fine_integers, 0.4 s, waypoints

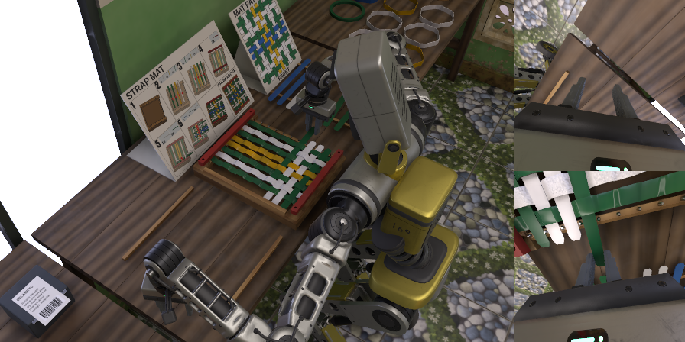R 330 -175 53, 0 0 -100, 100 3 0, 18. L 257 537 106, 0 0 -100, 88 48 0, 50. Base. Camera -202 878 1206, 38 -53 -76, -82 -58 0
32970,-17493,5303,-21828,-22525,18,1834,25683,53742,10650,15963,27043,-76,4972,0,0,0

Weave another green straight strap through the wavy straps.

33011,-16433,5299,-21826,-22521,7,1400,25684,53746,10645,15962,27042,-78,4972,0,0,-2
